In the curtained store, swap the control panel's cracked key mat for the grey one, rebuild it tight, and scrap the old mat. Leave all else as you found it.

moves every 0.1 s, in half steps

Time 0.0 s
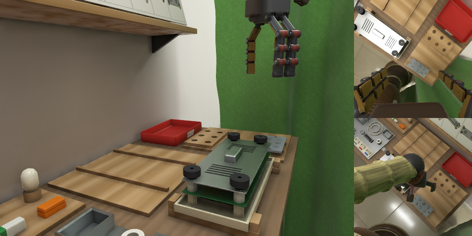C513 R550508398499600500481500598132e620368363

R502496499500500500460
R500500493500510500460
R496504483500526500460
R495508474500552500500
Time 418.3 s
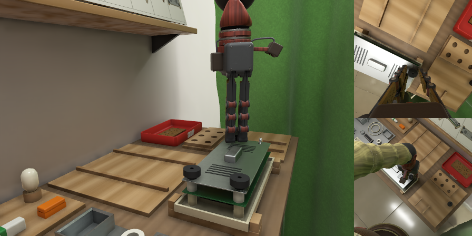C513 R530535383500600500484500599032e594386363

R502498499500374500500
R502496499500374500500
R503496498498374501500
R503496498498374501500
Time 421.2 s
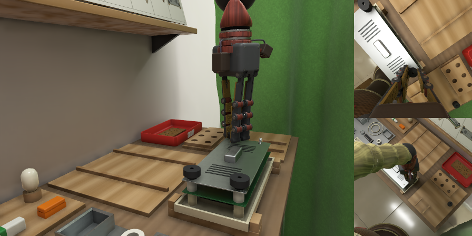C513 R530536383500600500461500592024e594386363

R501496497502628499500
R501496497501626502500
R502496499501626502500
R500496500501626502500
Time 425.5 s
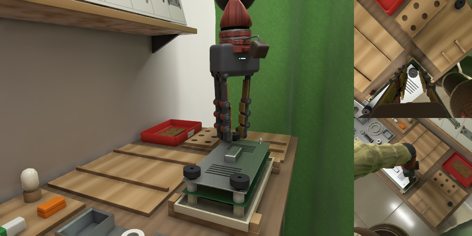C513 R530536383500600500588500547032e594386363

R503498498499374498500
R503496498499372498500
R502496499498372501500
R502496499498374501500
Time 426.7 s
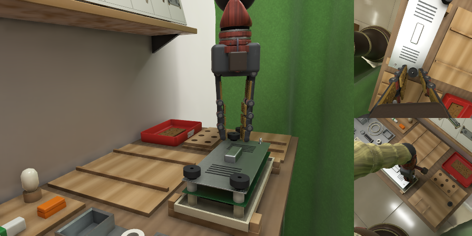C513 R530536383500600500400500495032e594386363

R502496499500374500500
R502496499498382501500
R503496498498424501500
R503496498500470500500
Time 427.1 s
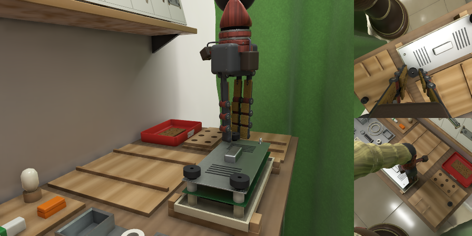C513 R530536383500600500425500434032e594386363

hold
R502498499500500500500
hold
hold
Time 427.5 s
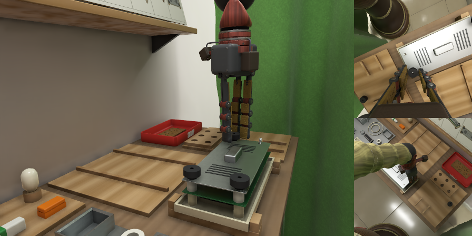C513 R530536383500600500425500434032e594386363

R502496499500502500481
R503496498500504500500
R503496498500512500500
R502496499501528502500
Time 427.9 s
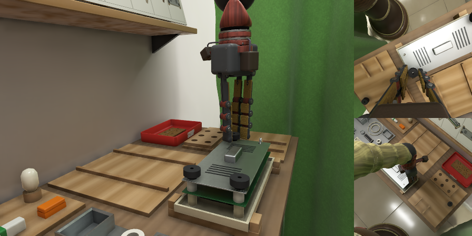C513 R530536383500600500421500438027e594386363

R502496499501562502500
R502496499502596499500
R502496499502614499500
R502496499500616500500
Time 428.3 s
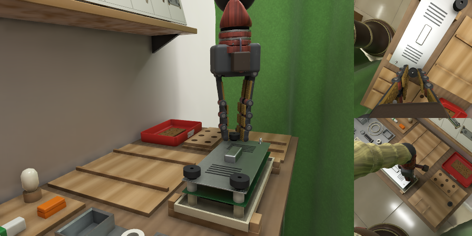C513 R530536383500600500400500501024e594386363

R502496499500616500500
R502496499503618501500
R502496499503618501500
R502496499502618499500
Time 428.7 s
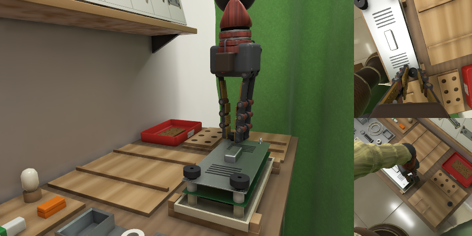C513 R530536383500600500433500574024e594386363

R502496499500618500500
R502496499503618501500
R502496499503618501500
R502496499503616501500
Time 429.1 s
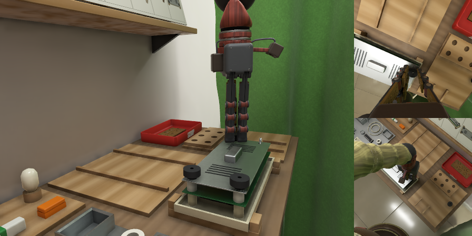C513 R530536383500600500511500599024e594386363

R502496499503616501500
R502496499502618499500
R502494499502618499500
R502494499502614499500
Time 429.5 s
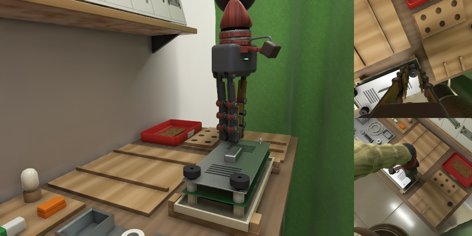C513 R530536383500600499580500560024e594386364

R502494499502594499500
R502494499502570499500
R502494499502546499500
R502494499502530499500
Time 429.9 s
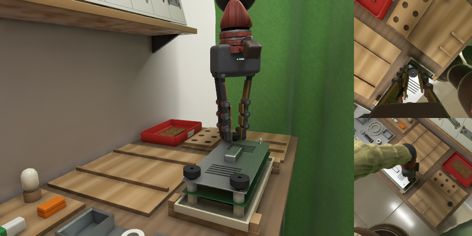C513 R530536383500600499598500520024e594386364

R502494499502520499500
R502494499502518499500
R502494499502520499500
R502494499502520499500
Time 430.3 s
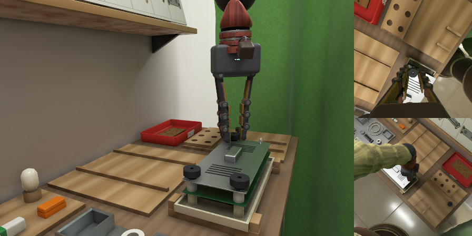C513 R530536383500600500600500505024e594386363

R502494499502520499500
R502494499502520499500
R502494499502520499500
R502494499500520500500
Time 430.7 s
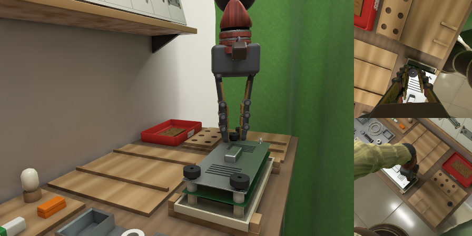C513 R530536383500600500600500492024e594386363

R502496499500494500500
hold
hold
hold
hold
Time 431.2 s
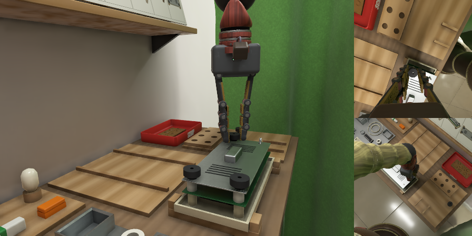C513 R530536383500600500600500495024e594386363

R502496499500514500514
R502496499500528500500
R502496499500524500500
R503496498500512500500
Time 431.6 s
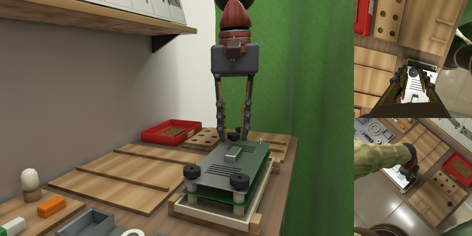C513 R529536383500600500598500482034e594386363

hold
hold
hold
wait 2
R502484499
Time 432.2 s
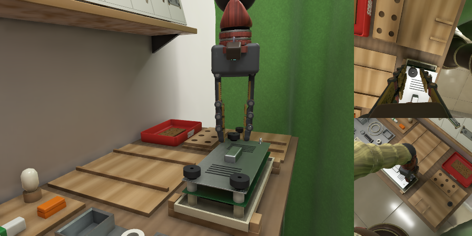C513 R530536383500600500598500481038e594386363

R503468501
R506456513500496500500
R512454530500492500500
R520466561500482500500
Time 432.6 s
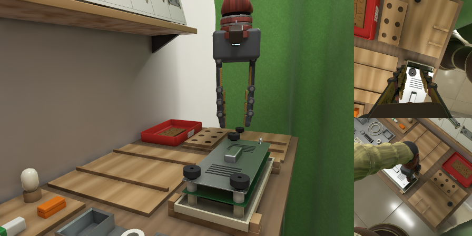C513 R531528387500600500599500485038e598382364

R526480588500472500500
R531492606500458500500
R531494611500446500500
R533496610500436500500
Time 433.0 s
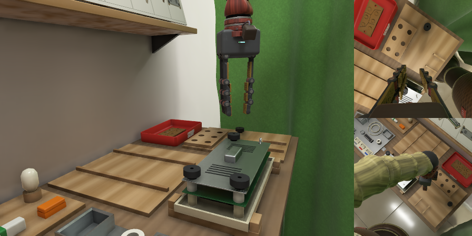C513 R537526409500600499599501517038e602382373

R532496608503428501500
R534498607503424501500
R534502607503424501500
R532518601502430499500
